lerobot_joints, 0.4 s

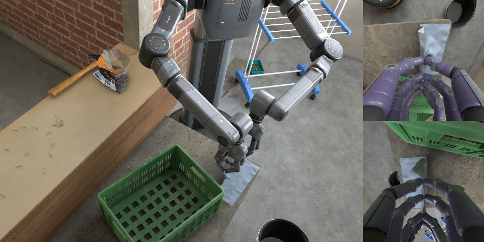R joints 83 36 -103 71 -90 71 -4, 679 -146 134, 1 1 -100, -77 -64 -1, 0, tips 22 -9 175, 22 9 174, -22 10 175, -22 -9 175. L joints 63 26 -78 84 -116 71 97, 620 -69 138, 19 -21 -96, 77 64 1, 0, tips 22 10 175, 22 -8 174, -22 -7 174, -22 7 174. Torso joints 762. Camera 1405 -593 1354, -62 19 -76, 22 97 7
{"right_j1.pos": 83.1, "right_j2.pos": 35.7, "right_j3.pos": -102.8, "right_j4.pos": 71.1, "right_j5.pos": -90.1, "right_j6.pos": 71.4, "right_j7.pos": -3.9, "right_grip.pos": 0, "right_thumb_x.pos": 22.0, "right_thumb_y.pos": -9.4, "right_thumb_z.pos": 174.7, "right_index_x.pos": 22.1, "right_index_y.pos": 8.7, "right_index_z.pos": 174.1, "right_middle_x.pos": -22.1, "right_middle_y.pos": 10.3, "right_middle_z.pos": 174.6, "right_ring_x.pos": -22.1, "right_ring_y.pos": -8.6, "right_ring_z.pos": 174.7, "left_j1.pos": 63.3, "left_j2.pos": 26.1, "left_j3.pos": -78.3, "left_j4.pos": 84.2, "left_j5.pos": -115.8, "left_j6.pos": 70.6, "left_j7.pos": 96.6, "left_grip.pos": 0, "left_thumb_x.pos": 21.9, "left_thumb_y.pos": 9.7, "left_thumb_z.pos": 175.0, "left_index_x.pos": 22.1, "left_index_y.pos": -8.4, "left_index_z.pos": 174.5, "left_middle_x.pos": -22.1, "left_middle_y.pos": -7.1, "left_middle_z.pos": 173.9, "left_ring_x.pos": -22.1, "left_ring_y.pos": 6.9, "left_ring_z.pos": 173.7, "t1.pos": 761.7}

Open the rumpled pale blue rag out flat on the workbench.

{"right_j1.pos": 87.6, "right_j2.pos": 44.8, "right_j3.pos": -101.9, "right_j4.pos": 82.7, "right_j5.pos": -89.8, "right_j6.pos": 76.0, "right_j7.pos": -1.9, "right_grip.pos": 0, "right_thumb_x.pos": 22.0, "right_thumb_y.pos": 0.3, "right_thumb_z.pos": 170.5, "right_index_x.pos": 22.1, "right_index_y.pos": -5.4, "right_index_z.pos": 167.8, "right_middle_x.pos": -22.1, "right_middle_y.pos": -5.8, "right_middle_z.pos": 167.5, "right_ring_x.pos": -22.1, "right_ring_y.pos": 7.3, "right_ring_z.pos": 167.6, "left_j1.pos": 66.2, "left_j2.pos": 24.7, "left_j3.pos": -77.1, "left_j4.pos": 90.6, "left_j5.pos": -115.2, "left_j6.pos": 76.7, "left_j7.pos": 103.1, "left_grip.pos": 0, "left_thumb_x.pos": 21.9, "left_thumb_y.pos": -1.2, "left_thumb_z.pos": 170.1, "left_index_x.pos": 22.1, "left_index_y.pos": 6.4, "left_index_z.pos": 167.3, "left_middle_x.pos": -22.1, "left_middle_y.pos": 6.6, "left_middle_z.pos": 167.7, "left_ring_x.pos": -22.1, "left_ring_y.pos": -6.2, "left_ring_z.pos": 167.6, "t1.pos": 761.7}
